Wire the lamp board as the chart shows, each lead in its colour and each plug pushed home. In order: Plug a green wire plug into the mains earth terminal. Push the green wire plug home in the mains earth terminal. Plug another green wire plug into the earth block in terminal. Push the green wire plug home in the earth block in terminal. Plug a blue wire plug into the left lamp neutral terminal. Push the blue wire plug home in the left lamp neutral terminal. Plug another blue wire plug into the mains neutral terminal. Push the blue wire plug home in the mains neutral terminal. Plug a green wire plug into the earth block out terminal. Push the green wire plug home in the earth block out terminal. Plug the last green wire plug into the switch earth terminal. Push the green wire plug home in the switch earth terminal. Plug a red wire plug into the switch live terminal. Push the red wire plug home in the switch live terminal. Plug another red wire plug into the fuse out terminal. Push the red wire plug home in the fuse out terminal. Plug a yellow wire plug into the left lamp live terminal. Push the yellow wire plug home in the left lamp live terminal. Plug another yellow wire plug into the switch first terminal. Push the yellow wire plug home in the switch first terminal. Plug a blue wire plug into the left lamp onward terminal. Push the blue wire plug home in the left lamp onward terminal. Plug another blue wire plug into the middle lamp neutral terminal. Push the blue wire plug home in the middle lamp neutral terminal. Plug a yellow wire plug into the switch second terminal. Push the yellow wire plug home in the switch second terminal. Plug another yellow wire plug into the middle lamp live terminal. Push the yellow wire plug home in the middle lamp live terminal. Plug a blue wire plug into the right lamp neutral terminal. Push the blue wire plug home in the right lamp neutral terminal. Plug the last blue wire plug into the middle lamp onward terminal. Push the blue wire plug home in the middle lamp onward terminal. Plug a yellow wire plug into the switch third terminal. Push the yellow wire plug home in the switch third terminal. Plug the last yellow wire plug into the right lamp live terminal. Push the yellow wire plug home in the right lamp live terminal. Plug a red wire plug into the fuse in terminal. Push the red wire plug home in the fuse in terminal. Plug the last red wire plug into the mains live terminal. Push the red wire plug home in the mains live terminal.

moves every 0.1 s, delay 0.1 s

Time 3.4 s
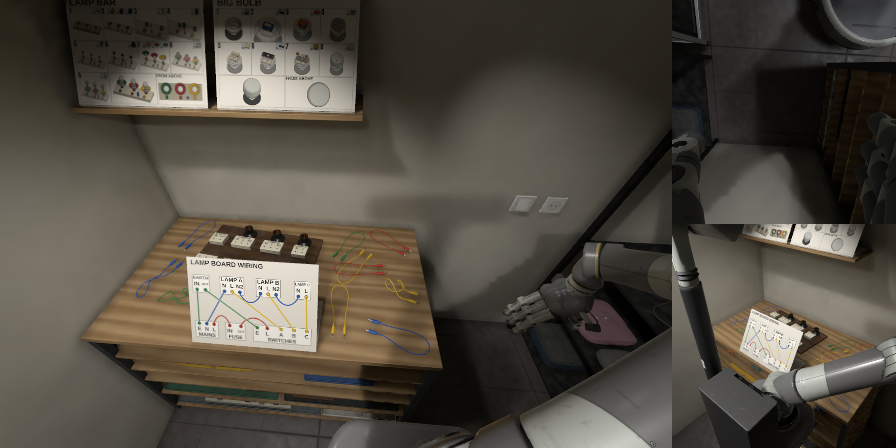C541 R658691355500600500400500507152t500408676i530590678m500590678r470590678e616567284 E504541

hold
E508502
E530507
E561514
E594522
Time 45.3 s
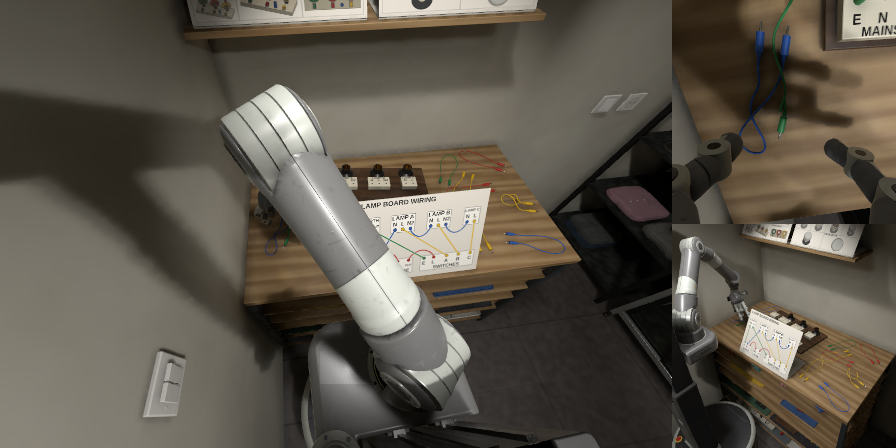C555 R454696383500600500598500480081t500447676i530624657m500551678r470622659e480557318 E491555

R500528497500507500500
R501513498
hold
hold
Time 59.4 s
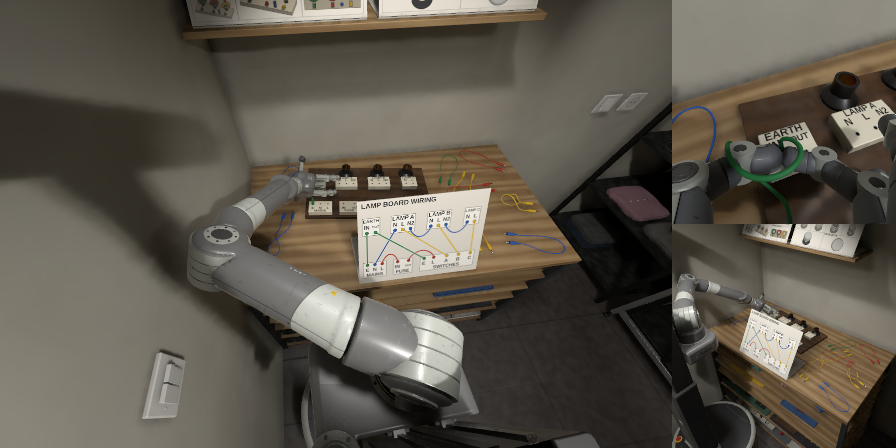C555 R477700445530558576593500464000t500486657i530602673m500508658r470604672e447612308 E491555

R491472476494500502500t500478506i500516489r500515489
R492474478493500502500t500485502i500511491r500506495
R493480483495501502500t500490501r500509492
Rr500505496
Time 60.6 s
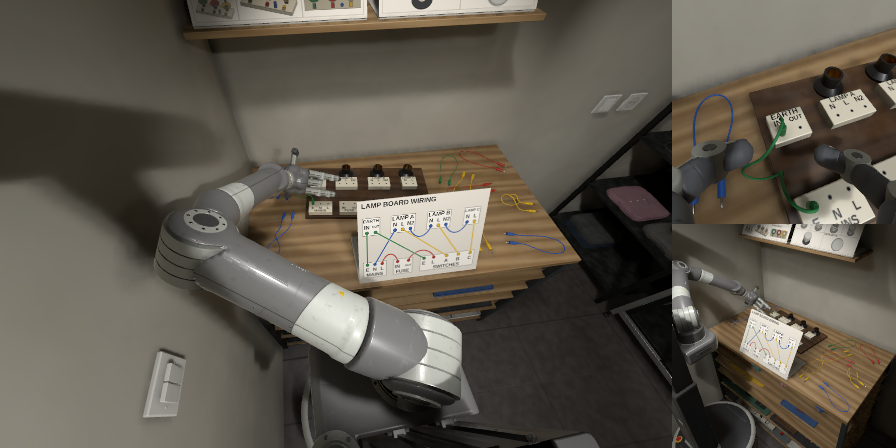C555 R472686433527568568593500464057t500459665i530625657m500540667r470625657e451587302 E491555

R501470498484500507500t500490511m500512511
R499466497478500509500t500492508
R498465497479500509500
R499468497483500507500
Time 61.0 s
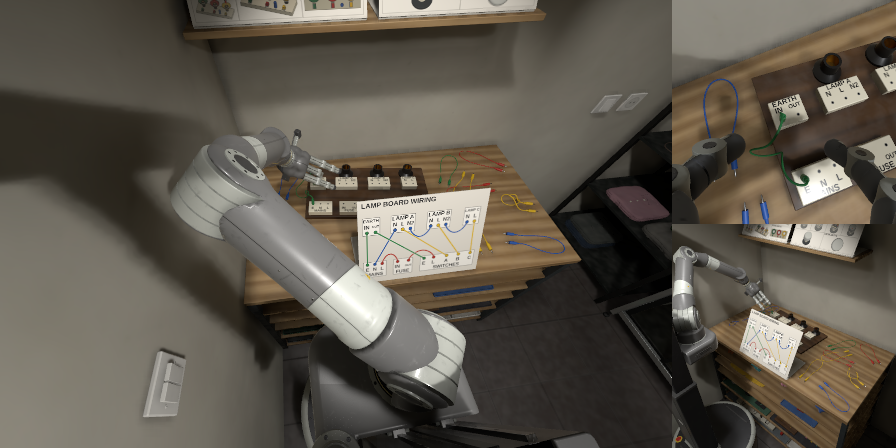C555 R471672431518586548593500464080t500448676i530625657m500552678r470625657e467565313 E491555

R499479498489500504500t500500499
R500492500495500502500t500499500
hold
hold
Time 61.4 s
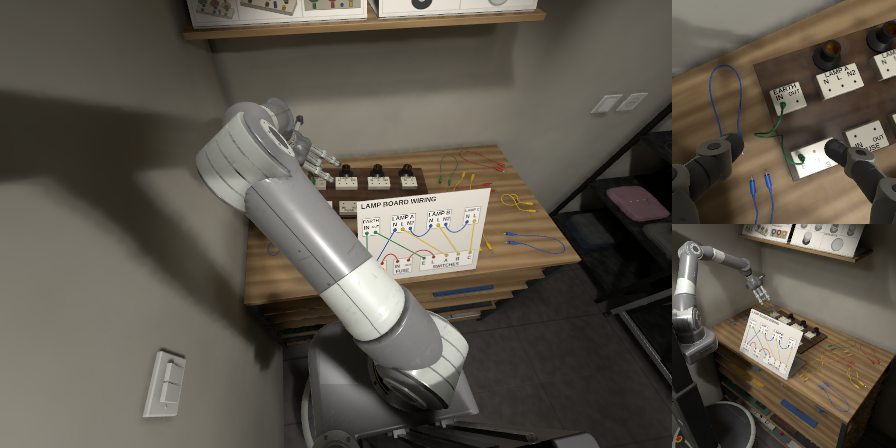C555 R471667431515591539593500464081t500447676i530625657m500552678r470625657e473562316 E491555

R496500491498486500500t500503500m500498500
R492502483496473500500t500510492m500489491
R493502482496467500500t500512489m500488489
R492503483495465499500t500512486m500487485
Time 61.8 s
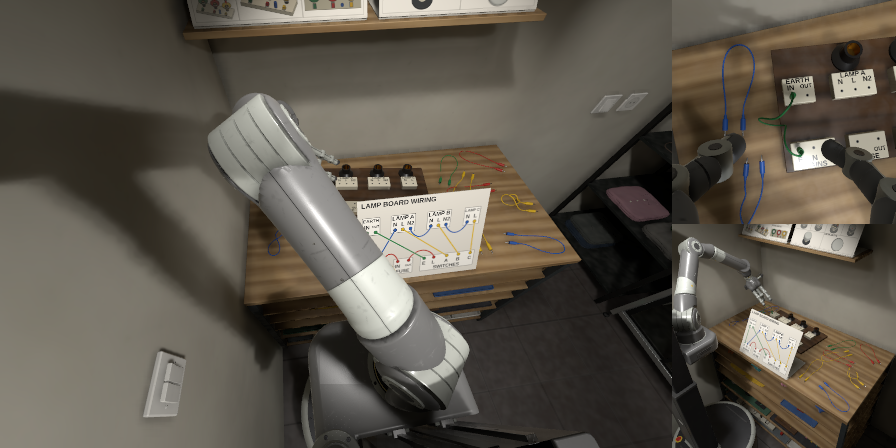C555 R468668426505592538599499490069t500452673i530625657m500544674r470625657e479556316 E491555

R491504484495465498500t500512487m500488489
R492504485496465498500t500509491m500489493
R493504486496465497500t500506495m500490497
R493505487496465497500t500503498m500489499
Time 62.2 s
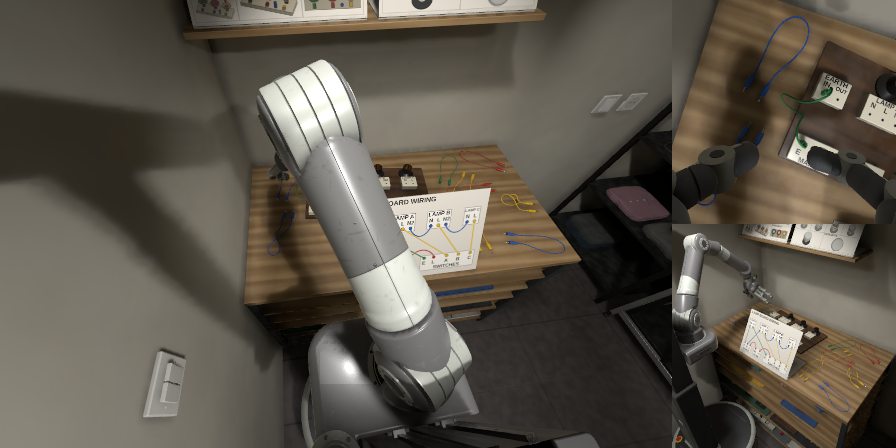C555 R464670419489595530587495549038t500467658i530625657m500528661r470625657e496548321 E491555

R493507488496465497500t500502500m500494499
R495508490497466496500t500503501m500495500
R496510491498466496500t500504501m500497500
R496512492498465496500t500504501
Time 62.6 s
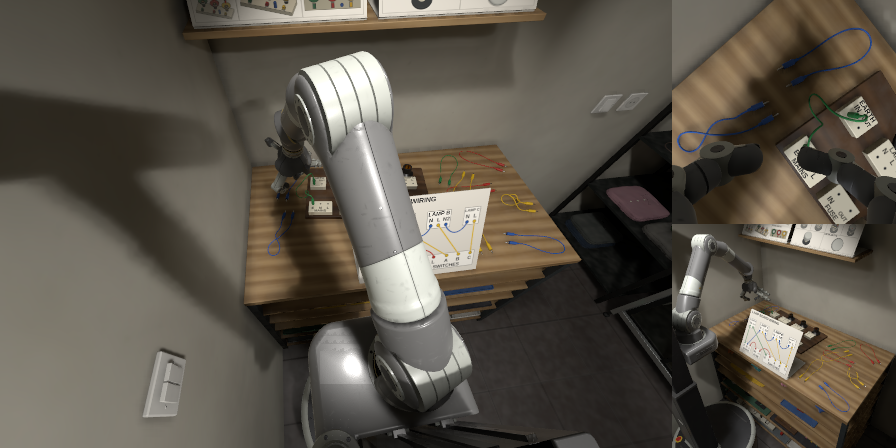C555 R461674413482597518549493587028t500470657i530625657m500521660r470625657e505549327 E491555

R497514494499465495500t500506501
R497514495500465495500
R497514495501465496500t500505500
R498515496502466496500t500500499m500498500
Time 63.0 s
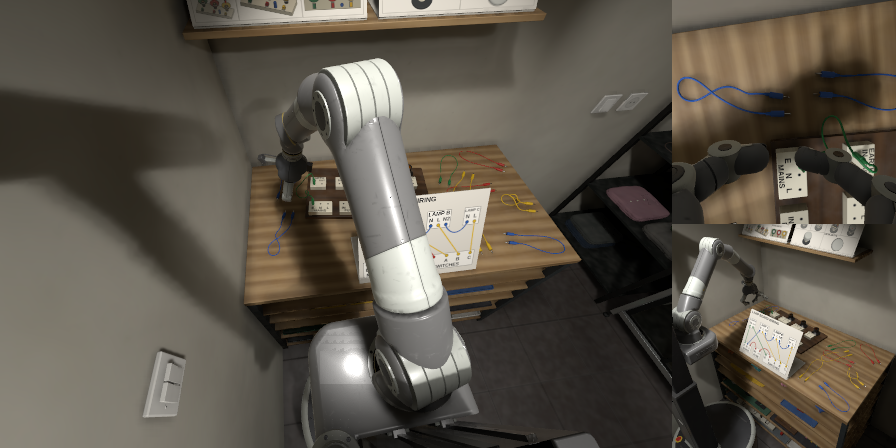C555 R460680411483598509496491599021t500476658i530625657m500520660r470625657e509553334 E491555

R498516498502466496500t500502499i500498502m500495498r500497502
R498516498503466496500t500500499i500499500m500499500r500499500
R499517498503466497500t500503499i500498502m500496498r500497503
R500517498504466498500t500502501i500501499m500503501r500502498
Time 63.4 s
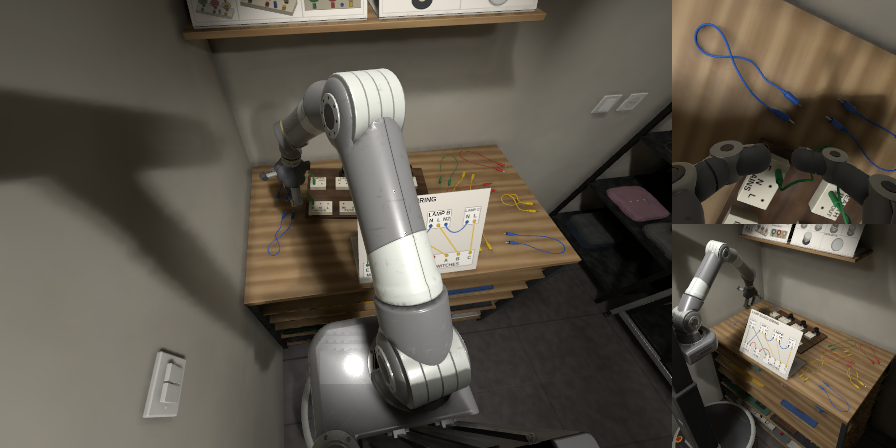C555 R459686410485599505451489586017t500476657i530622659m500517659r470622658e510557338 E491555

R500517500504466498500i500504496
R498519499504466498500i500503497r500501499
R498520498505466499500i500503497r500505496
R499522497505467500500i500504496r500505496
